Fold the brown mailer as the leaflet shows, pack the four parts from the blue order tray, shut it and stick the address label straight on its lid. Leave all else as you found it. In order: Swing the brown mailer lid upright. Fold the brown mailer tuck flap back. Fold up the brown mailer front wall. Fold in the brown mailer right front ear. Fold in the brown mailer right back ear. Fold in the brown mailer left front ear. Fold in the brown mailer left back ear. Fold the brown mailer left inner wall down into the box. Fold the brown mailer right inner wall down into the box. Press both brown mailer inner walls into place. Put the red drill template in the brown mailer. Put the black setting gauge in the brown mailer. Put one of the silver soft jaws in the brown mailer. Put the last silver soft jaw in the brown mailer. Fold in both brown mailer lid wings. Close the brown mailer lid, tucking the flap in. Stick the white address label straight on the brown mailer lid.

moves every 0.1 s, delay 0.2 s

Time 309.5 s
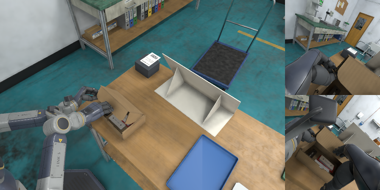C552 R455672359516597520559474577096t515487623i521606624m504606625r487606622l472603603e441647251 L450678395585545527524512404000t516462624i521447625m504448624r488448621l472449609e340649331

Rm500502500
Rr500501500
Rm500503500
Lt500489496
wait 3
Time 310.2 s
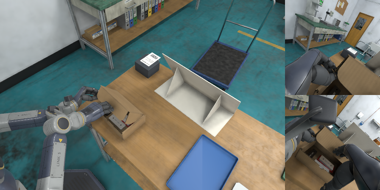C552 R455672359516597520559474577096t515487623i521606624m504606626r487607622l472603603e441647251 L450678395585545527524512404000t516462624i521446625m504448624r488448621l472449609e340649331

hold
hold
Rm500503499
Lt499490497
hold
hold
Rr500499500
hold
Rm499503500
hold
hold
Rm500504500r500501500
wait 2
Rm500504499
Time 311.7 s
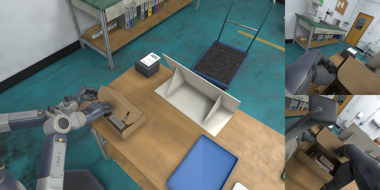C552 R455672359516597520559475577096t515487623i521606624m504606626r487607622l472603603e441647251 L450678395585545527524512404000t516462624i521446625m504448624r488448621l472449609e340649331

hold
hold
hold
hold
hold
Lt498490496
hold
hold
Rm501504499
hold
hold
hold
hold
hold
Rm500503499
hold
hold
Rm499503500
hold
hold
hold
hold
Rm500502500
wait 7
Lt498493498i500507498
Lt499498499i500502499
Lt500501500i500499500m500499500r500499500l500499500
Lt500502500i500498500m500497500r500497500l500497500
Lt500503500i500497500m500496500r500496500l500496500
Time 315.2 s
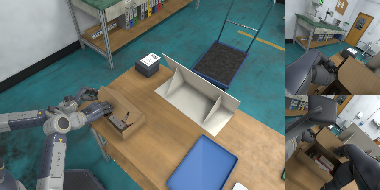C552 R455672359516597520559474577096t515487622i521606624m504607625r487607622l472603603e441647251 L450678395585545527524512404001t515463624i521445626m504448624r488448621l472449609e340649330

Rm500501500 Lt500504500i500495500m500494501r500494500l500494500
Lt500507500i500491500m500491501r500490501l500491500
Lt500505500i500493500m500492501l500492500
Ll500493500
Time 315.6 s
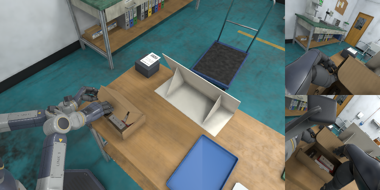C552 R455672359516597520559474577096t515487622i521606624m504607625r487607622l472603603e441647251 L450678395585545527524512404012t515468624i521440626m504441625r488441621l473442609e340649330

Lr500498500l500494500
L498500499t500501500m500498500r500498500
L494500497m500499500
L490499495500501500500t500503500i500497500m500497500r500497500l500497500
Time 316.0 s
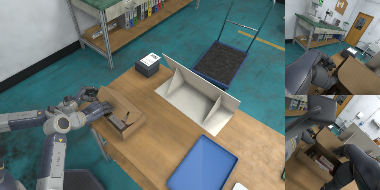C552 R456672359516597520559474577096t515487622i521606624m504607625r487607622l472603603e441647251 L450678395585545527524512404020t515471624i521436626m504436625r488436621l473433609e340649330

R499500499 L487499495500503502500
Rm499500500 L486499499501505504500t500505500i500495500m500495500r500495500l500495500
L484496507501508506500t500506500i500495500m500494500r500494500l500494500
L482493514501510508500t500503500i500497500m500497500r500497500l500497500
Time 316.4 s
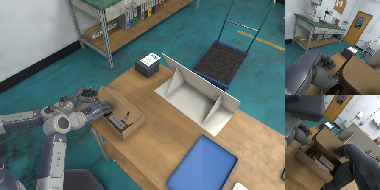C552 R455672359516597520559474577096t515487622i521606624m504607625r487607622l472603603e441647251 L445678394585548523519513403026t515474624i521432626m504432625r488432621l473430609e337647323

L484491515502510507500t500508500i500493500m500493500r500493500l500493500e492498500
L489490512502510507500i500494500m500494500
L493489510502510507500t500504500i500496500m500496500r500496500l500496500
L497488506502511508500t500507500i500493500m500493500r500493500l500493500
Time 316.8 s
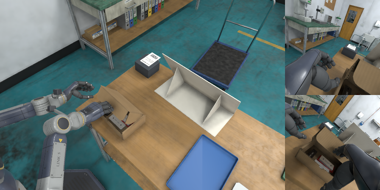C552 R455672359516597520558474577096t515487622i521606624m504607625r487607622l472603603e441647251 L439675399581557512503517401042t515482624i521425626m504425625r488424621l473422610e333646323

L500487503502513509500t500504500i500496500m500496500r500496500l500496500
Rm501500501 L503485501502514510500t500510500i500490500m500490500r500490500l500491500
L504483500502513510500t500503500i500497500m500497500r500497500l500497500
L505483500502513510500t500510500i500490500m500490500r500490500l500492498
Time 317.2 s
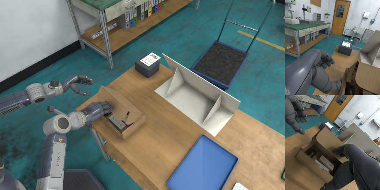C552 R455672359516597520558474577096t515487622i521606624m503607625r487607622l472603603e441647251 L438670401575567499482519403055t515488624i521418626m504418625r488418622l473415610e329647334

L505484500502514510500t500504500i500497500m500497500r500497500l500498499
L506484500502514509500t500511500i500489500m500489500r500489500l499490497
Rm500500499 L506485500502513509500t500504500i500497500m500497500r500496500l499495498
L506487499503513509500t500511500i500489499m500489499r500489500l499491496
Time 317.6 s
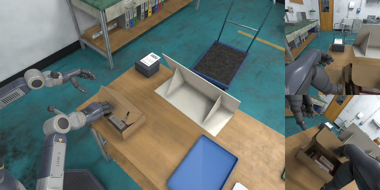C552 R455672359516597520559474577096t515487622i521606624m504607626r487607622l472603603e441647251 L440663401563577487460518410071t515496624i521410626m504410626r488409622l473411609e336650339

L506490499502512509500t500510500i500493500m500490500r500491500l500493497
L503494499501507505500m500491500r500492500
Li500497499l499493497
Ll499494497
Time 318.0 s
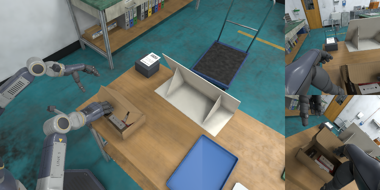C552 R456672359516597520559474577096t515487622i521606624m504606625r487607622l472603603e441647251 L442659400551584480444515418096t515509624i521399626m504397625r488397622l473403606e347651342

L499500500500500500500l499496498
hold
hold
hold
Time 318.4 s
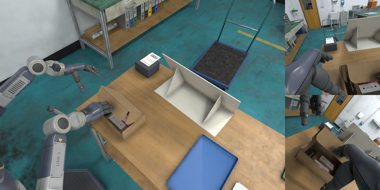C552 R455672359516597520559474577096t515487622i521606624m504606625r487607622l472603603e441647251 L442659400551584480444515419095t515509624i521401626m504397625r488397622l472398603e347651342

Rm500500501
hold
hold
hold
Rm501500500
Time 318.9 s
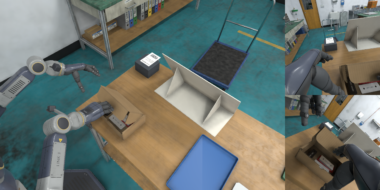C552 R455672359516597520559474577096t515487622i521606624m504606625r487607622l472603603e441647251 L442659400551584480444515418095t515510624i521401626m504397625r488397622l472398603e347651342

hold
hold
hold
Rm500501500
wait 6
Rm499501500
hold
hold
hold
hold
Rm500502500
hold
hold
Rm500502499
hold
hold
Rm500501500
hold
hold
hold
hold
hold
Rm500500501
L500499499500501501500t500503499i500493498m500497500r500497500l500498499
L504498497501505503500
L509498494502508506500
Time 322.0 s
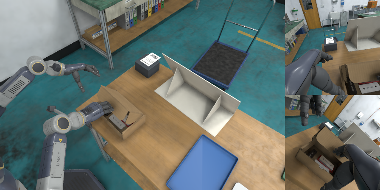C552 R455672359516597520559474577096t515487622i521606624m504607625r487607622l472603603e441647251 L442659400550584480443514419096t515510624i521400626m504396625r488396622l472397603e348651342

L517499486501508506500r500499500
L524500477501508505500
L526501471501507505500
L524502470501506505500
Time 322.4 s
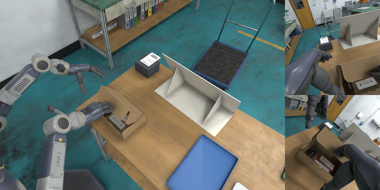C552 R455672359516597520559474577096t515487622i521606624m504607626r487607622l472603603e441647251 L449659394540588476433511427096t515512623i521395624m504394625r488393622l472396602e355651344

L517504475501505503500
Rm500500499 L511504481501503501500
L506507485500501501500
L503509490
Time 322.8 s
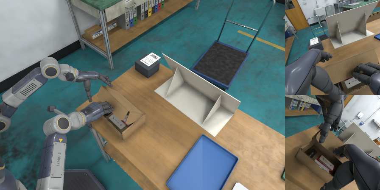C552 R455672359516597520558474577096t515487622i521606624m504607625r487607622l472603603e441647251 L457661383534591475427508432096t515512623i521395624m504394625r488393622l472396602e358651345

L502506494
hold
hold
Rm499499501
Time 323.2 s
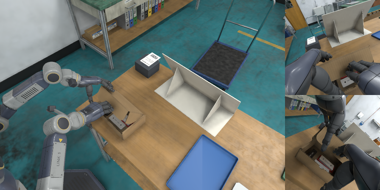C552 R455672359516597520558474577096t515487622i521606624m504606625r487607622l472603603e441647251 L458664380533591475427508432096t515512623i521395624m504394625r488393622l472396602e357651345

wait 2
R500501500 L496502498
R500502500 L494504495
R499504498 L494504494
R497507497m500501500 L494504495
R497508497 L495504496r500502500
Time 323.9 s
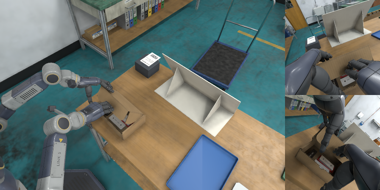C552 R455672359516597520559474577096t515487622i521606624m504605626r487607622l472603603e441647251 L457665379533591475427508432096t515512623i521395624m504393625r488392621l472396602e355651344

R498508497 L495504496r500503500
R497508497 L495504495m500502500
R497508498 L495504495
R498508498r499501499 L495504496r500503501
